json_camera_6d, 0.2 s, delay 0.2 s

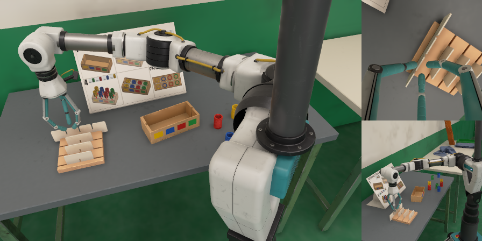R -396 17 958, 4 74 67, 26 64 -73, 22, tips 0 -17 200, 15 9 200, -15 8 200. Base. Camera 713, -3 -74 -67
{"arm": {"position": [-0.396, 0.017, 0.958], "rotation": [0.964, -0.203, 0.174, 0.265, 0.636, -0.725], "gripper": 0.022, "thumb": [0.000, -0.017, 0.200], "index": [0.015, 0.009, 0.200], "middle": [-0.015, 0.008, 0.200]}, "base": [0.000, 0.000, 0.000]}

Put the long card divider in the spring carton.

{"arm": {"position": [-0.393, 0.023, 0.969], "rotation": [0.964, -0.203, 0.173, 0.265, 0.636, -0.725], "gripper": 0.022, "thumb": [0.000, -0.018, 0.200], "index": [0.015, 0.009, 0.200], "middle": [-0.015, 0.008, 0.200]}, "base": [0.000, 0.000, 0.000]}
